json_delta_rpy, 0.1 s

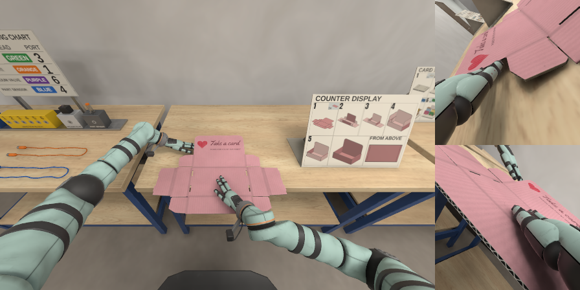R 389 -29 816, 20 26 -95, 91 31 27, 32, tips 46 87 63, 24 126 74, 5 137 74. L 619 173 841, 4 -16 -99, -26 95 -17, 24, tips 46 -87 63, 22 -119 83, 4 -129 86. Base. Head 0 37. Camera 142 1 1374, 72 0 -70, 0 -100 0

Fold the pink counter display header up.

{"right": {"grip": 0.20, "index": {"index_x": -0.3, "index_y": -2.3, "index_z": 1.4}, "middle": {"middle_x": -0.3, "middle_y": -1.2, "middle_z": 1.4}}, "left": {"grip": 0.31}}
